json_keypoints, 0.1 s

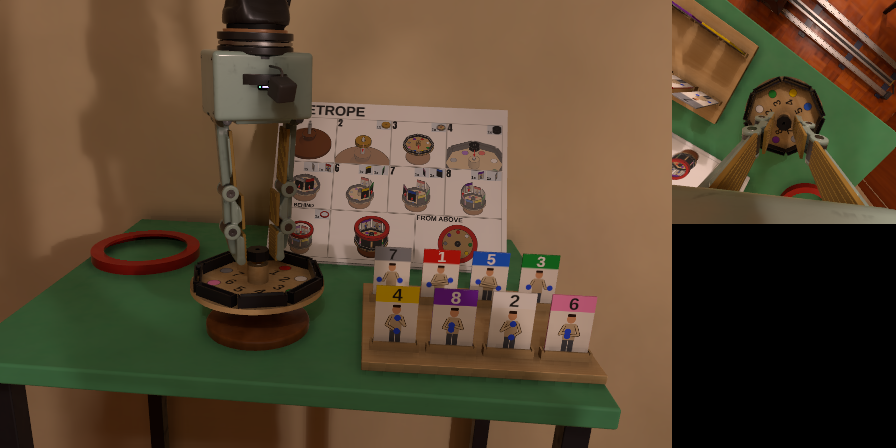R 642 560 122, 0 0 -100, -45 89 0, 37. Camera -74 413 377, 95 6 -30, 7 -100 3
{"arm": {"points": [642.3, 560.9, 241.8, 655.3, 534.9, 121.9, 629.3, 586.0, 121.8]}}

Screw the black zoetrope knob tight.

{"arm": {"points": [642.4, 561.0, 241.9, 652.7, 540.3, 122.0, 632.0, 580.8, 121.8]}}
